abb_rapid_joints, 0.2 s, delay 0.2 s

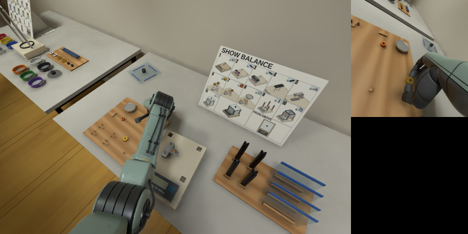R joints -43 38 52 24 -60 -42, 542 545 -2, 0 0 -100, 21 98 0, 9, tips 23 36 128, 24 75 130, 8 53 78, -13 50 69. Torso joints 597. Base. Camera 347 68 661, 34 50 -79, 80 -60 -3
MoveAbsJ [-42.7,37.7,52.1,23.7,-60.2,-41.8], vmax, fine, tool0;
g_MoveTo 9.3;
Set_thumb [22.6,35.5,128.5];
Set_index [24.1,75.1,130.2];
Set_middle [8.0,52.9,78.3];
Set_ring [-13.4,50.5,68.8];
Set_torso [596.7];
Set_base [0.0,0.0,0.0];

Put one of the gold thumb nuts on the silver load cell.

MoveAbsJ [-42.7,37.4,55.0,23.1,-62.5,-40.6], vmax, fine, tool0;
g_MoveTo 5.6;
Set_thumb [23.1,37.4,127.1];
Set_index [24.6,71.6,128.9];
Set_middle [8.0,53.0,78.3];
Set_ring [-13.4,50.5,68.6];
